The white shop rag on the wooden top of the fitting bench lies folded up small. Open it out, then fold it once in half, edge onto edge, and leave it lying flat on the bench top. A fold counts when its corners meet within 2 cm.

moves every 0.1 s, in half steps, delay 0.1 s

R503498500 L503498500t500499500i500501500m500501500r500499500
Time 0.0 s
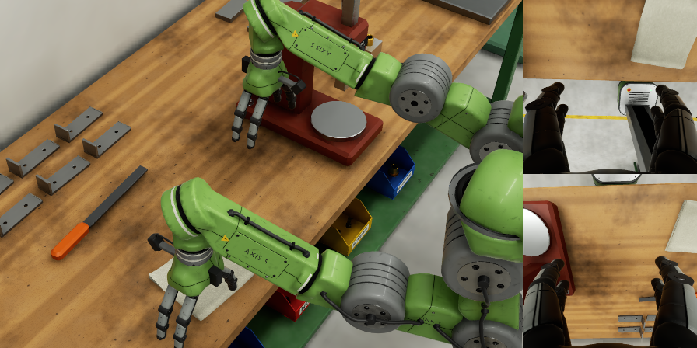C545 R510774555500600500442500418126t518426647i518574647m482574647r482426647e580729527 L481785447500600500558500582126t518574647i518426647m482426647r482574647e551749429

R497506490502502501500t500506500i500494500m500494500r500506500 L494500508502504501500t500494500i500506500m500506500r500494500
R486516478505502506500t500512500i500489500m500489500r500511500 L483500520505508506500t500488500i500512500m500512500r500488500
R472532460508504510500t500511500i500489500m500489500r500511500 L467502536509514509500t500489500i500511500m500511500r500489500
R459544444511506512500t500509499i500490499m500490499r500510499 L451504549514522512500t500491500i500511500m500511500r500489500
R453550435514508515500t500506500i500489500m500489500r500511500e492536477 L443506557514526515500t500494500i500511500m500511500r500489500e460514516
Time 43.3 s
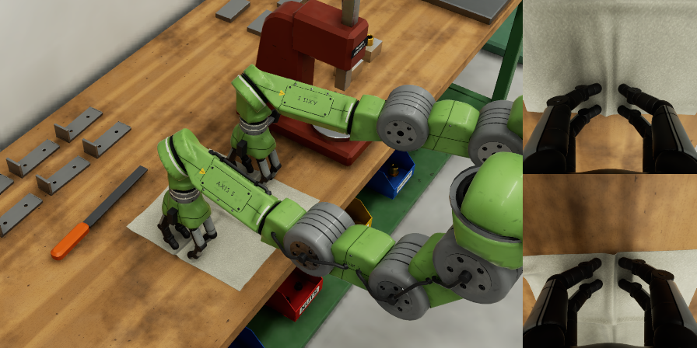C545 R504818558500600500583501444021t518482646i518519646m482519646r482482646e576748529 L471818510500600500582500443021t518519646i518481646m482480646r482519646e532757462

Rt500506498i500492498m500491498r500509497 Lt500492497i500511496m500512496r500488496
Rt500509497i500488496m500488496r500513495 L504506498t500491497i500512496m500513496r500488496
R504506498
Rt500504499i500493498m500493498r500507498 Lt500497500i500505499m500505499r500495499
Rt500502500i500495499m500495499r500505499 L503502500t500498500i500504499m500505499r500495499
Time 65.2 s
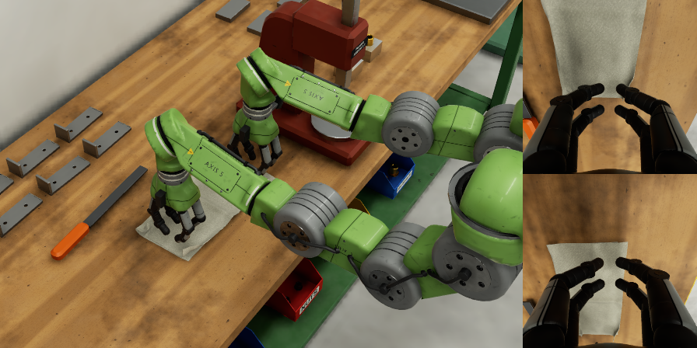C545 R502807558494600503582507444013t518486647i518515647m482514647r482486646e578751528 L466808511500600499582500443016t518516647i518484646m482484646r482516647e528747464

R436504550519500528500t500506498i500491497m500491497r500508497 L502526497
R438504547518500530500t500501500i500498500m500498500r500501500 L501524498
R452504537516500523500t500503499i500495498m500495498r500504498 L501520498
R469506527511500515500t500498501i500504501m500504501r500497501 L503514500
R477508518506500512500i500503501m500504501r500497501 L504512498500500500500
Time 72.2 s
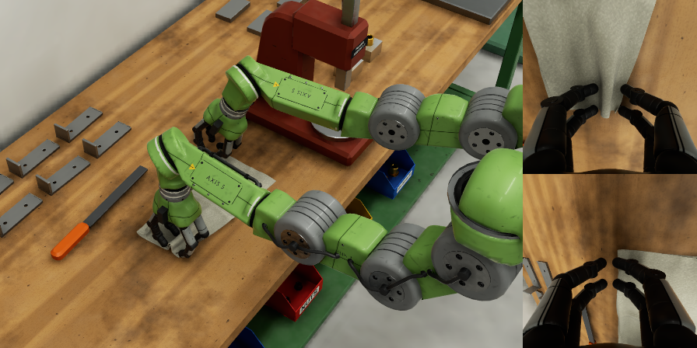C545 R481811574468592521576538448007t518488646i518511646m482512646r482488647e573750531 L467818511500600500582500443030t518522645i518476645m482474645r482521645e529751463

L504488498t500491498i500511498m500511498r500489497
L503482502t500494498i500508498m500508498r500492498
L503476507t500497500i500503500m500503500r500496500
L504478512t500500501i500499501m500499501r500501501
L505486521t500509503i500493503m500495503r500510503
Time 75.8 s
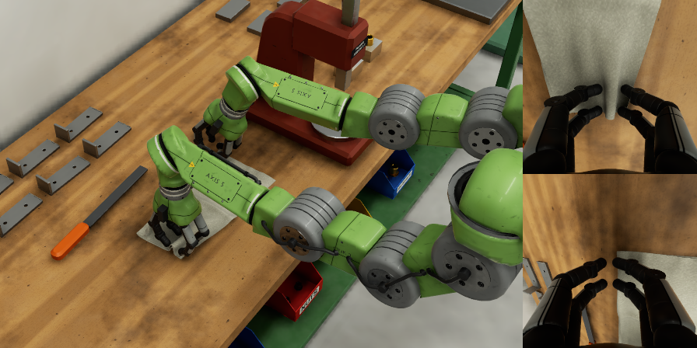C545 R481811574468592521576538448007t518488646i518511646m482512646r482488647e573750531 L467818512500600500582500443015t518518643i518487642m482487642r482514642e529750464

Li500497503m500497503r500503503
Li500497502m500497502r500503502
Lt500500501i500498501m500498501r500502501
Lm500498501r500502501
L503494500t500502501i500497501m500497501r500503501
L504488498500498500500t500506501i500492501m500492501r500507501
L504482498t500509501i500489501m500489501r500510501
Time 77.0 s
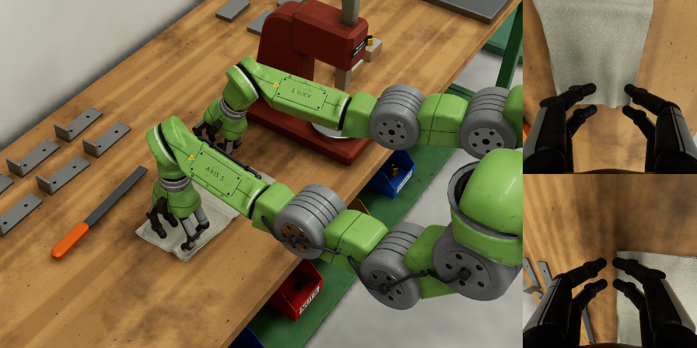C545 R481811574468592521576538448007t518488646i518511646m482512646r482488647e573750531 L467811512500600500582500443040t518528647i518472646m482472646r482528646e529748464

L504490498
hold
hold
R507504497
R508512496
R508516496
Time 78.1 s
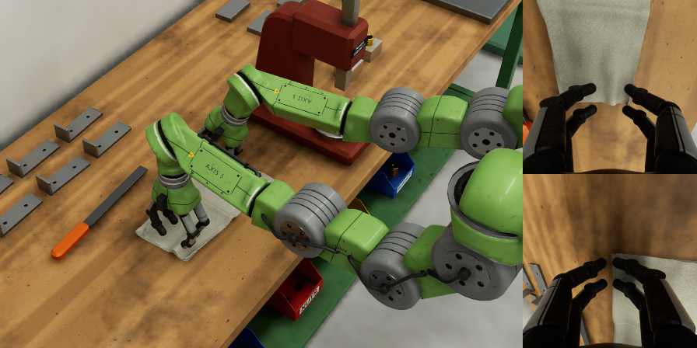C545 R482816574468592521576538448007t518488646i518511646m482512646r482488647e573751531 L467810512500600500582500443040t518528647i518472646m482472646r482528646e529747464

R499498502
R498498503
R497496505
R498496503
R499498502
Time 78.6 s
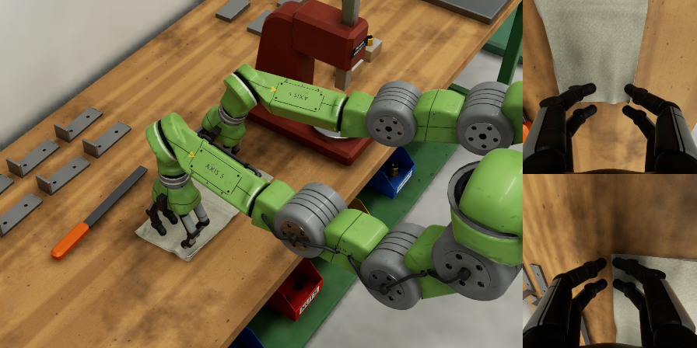C545 R480816575468592521576538448007t518488646i518511646m482512646r482488647e571747532 L467810512500600500582500443040t518528647i518472646m482472646r482528646e529747464

R500498503
hold
R506496499
hold
hold
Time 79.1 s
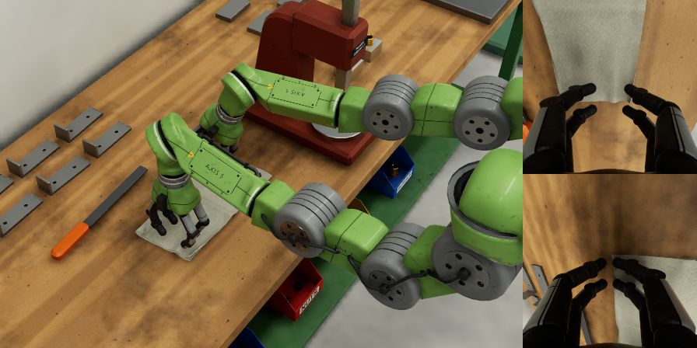C545 R479816576468592521576538448007t518488646i518511646m482512646r482488647e570745532 L467810512500600500582500443040t518528647i518472646m482472646r482528646e529747464

hold
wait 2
R508496496
hold
R505498496
hold
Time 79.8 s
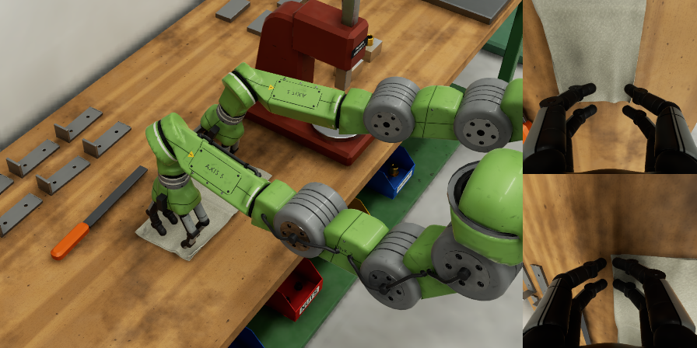C545 R479816576468592521576538448007t518488646i518511646m482512646r482488647e570746532 L467810512500600500582500443040t518528647i518472646m482472646r482528646e529747464

hold
R506488499 L503494500
R506478499 L503488500
R508466496 L504480498
R514462490498500499500t500497500i500504500m500504500r500497500 L505478496
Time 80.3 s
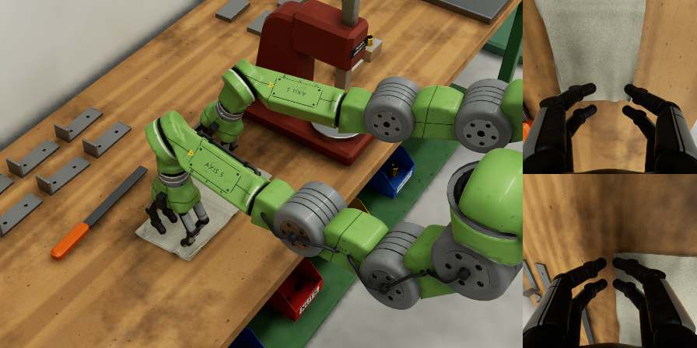C545 R479812575468592521576538448007t518488646i518511646m482512646r482488647e571747532 L467808512500600500582500443040t518528647i518472646m482472646r482528646e529747464

R531462477492500490500t500491500i500509500m500509500r500491500 L508476496
R550466464487500481500t500486500i500514500m500514500r500486500 L509474494
R561472455483500476500t500487500i500513500m500513500r500487500 L512476494
R566476451482500473500 L512476494
R567478449482500473500 L513476492499502502500
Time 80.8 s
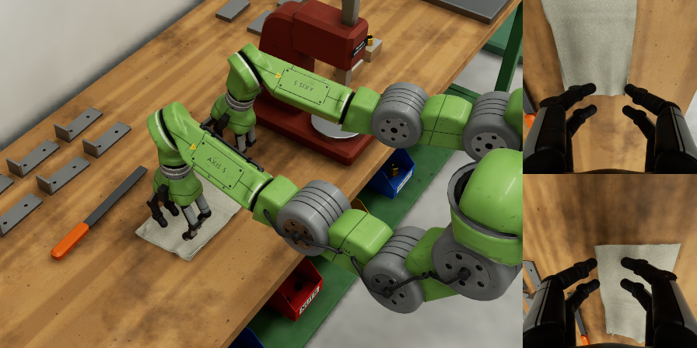C545 R490804568480597512580523445036t518473646i518525646m482525646r482475647e574748530 L468802511500600500582500443040t518528647i518472646m482472646r482528646e530745463

R564478450482500473500 L510476492
R553482459484500477500 L509482494
R540488472488498482500 L508486496
R523494484
hold
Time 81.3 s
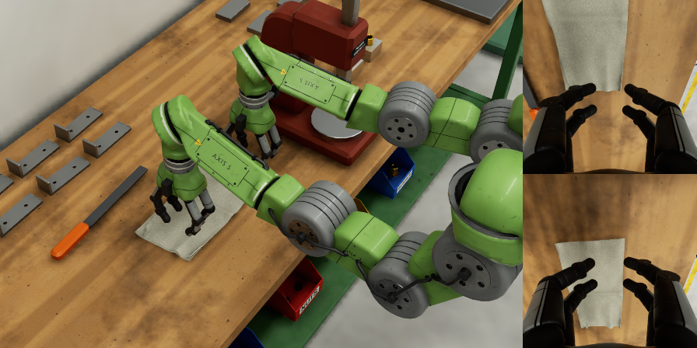C545 R503800557498600500583502444040t518472646i518528646m482528646r482472647e576746528 L470798509499600500582501443040t518528647i518472646m482472646r482528646e532744462

hold
hold
hold
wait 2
R503500500
hold
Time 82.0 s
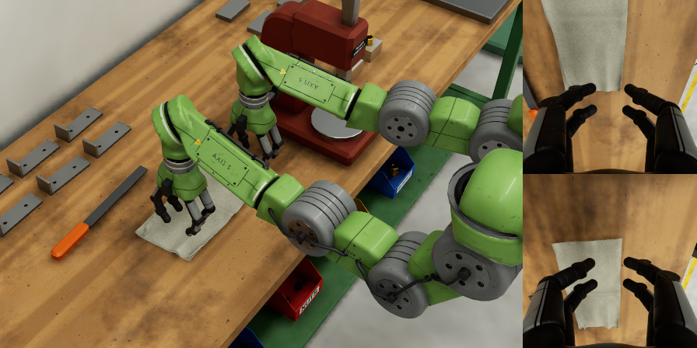C545 R504800557499600500583500444040t518472646i518528646m482528646r482472647e576745528 L470798509499600499582500443040t518528647i518472646m482472646r482528646e532744462

R503498500
hold
hold
R516490494t500495500i500505500m500505500r500495500 L512490486t500505500i500495500m500495500r500505500
R530478489 L520480475
R545466481498502499500 L532468461
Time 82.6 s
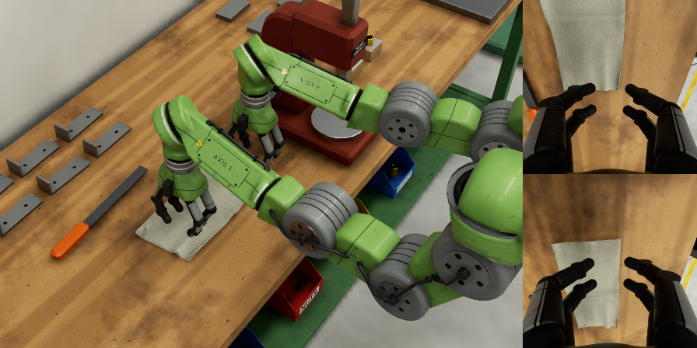C545 R506798556499600500583501444047t518468646i518531646m482531646r482469647e579747527 L472796507499600499582500443047t518532647i518469646m482469646r482531646e534745460

R557458474 L541462453m500498500
R563456473e520502492 L542460447e529502466
R559458475 L541462448500498497500
R548466480 L532470459
R535476485 L522478472500500497500
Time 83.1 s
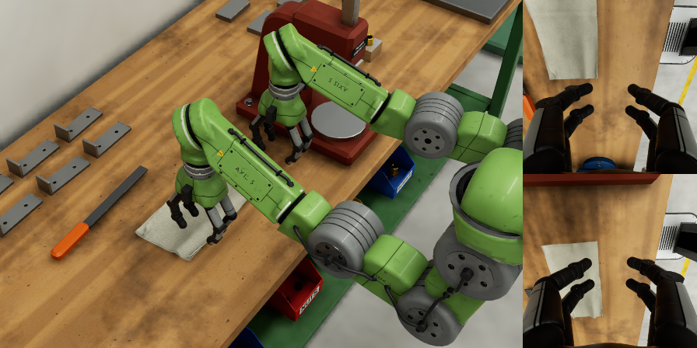C545 R521788550498600499582501443050t518467646i518533646m482533646r482467647e590748523 L482787495499600500582501443049t518533647i518467646m482467646r482533646e543745451

R517486493 L513488485
R507496497
R503500500
hold
Re500484500 Le496488502
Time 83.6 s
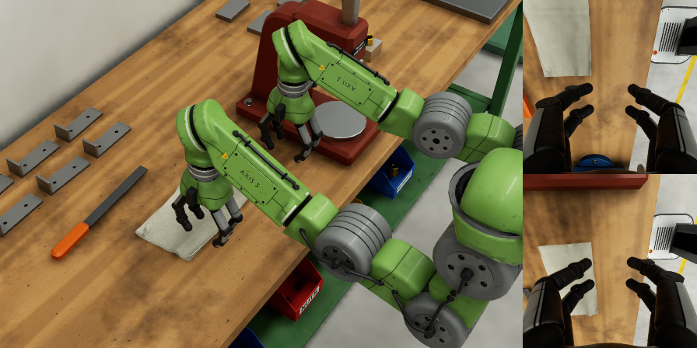C545 R522786549500600499582500443050t518467646i518533646m482533646r482467647e591747522 L483785493500600500582500443049t518533647i518467646m482467646r482533646e544744450

hold
hold
hold
L501498498
hold
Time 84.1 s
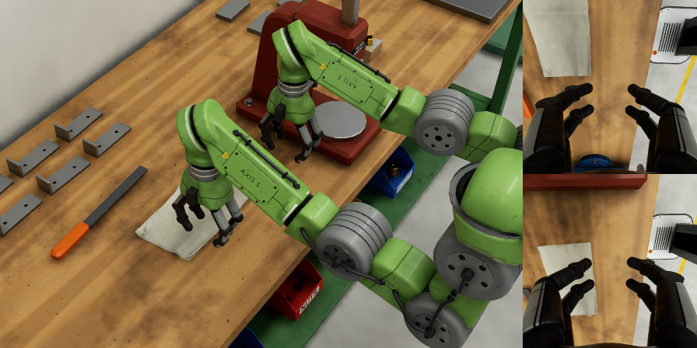C545 R523786549500600499582500443050t518467646i518533646m482533646r482467647e592745522 L483785493500600500582500443049t518533647i518467646m482467646r482533646e544744450

hold
hold
hold
hold
hold
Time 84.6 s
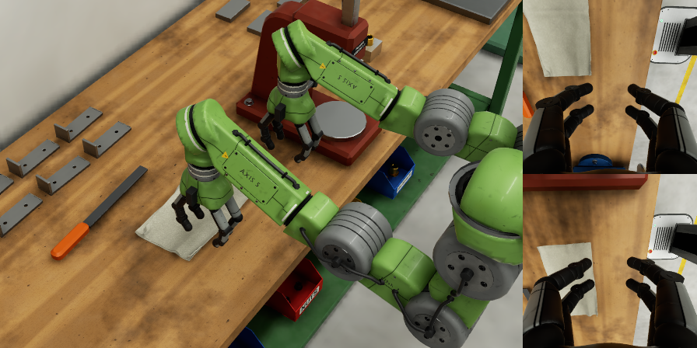C545 R523786549500600499582500443050t518467646i518533646m482533646r482467647e592745522 L483785493500600500582500443049t518533647i518467646m482467646r482533646e544744450

hold
hold
hold
hold
hold
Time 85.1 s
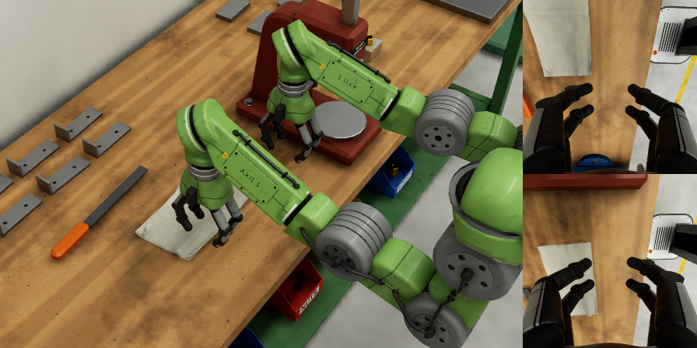C545 R523786549500600499582500443050t518467646i518533646m482533646r482467647e592745522 L483785493500600500582500443049t518533647i518467646m482467646r482533646e544744450

done
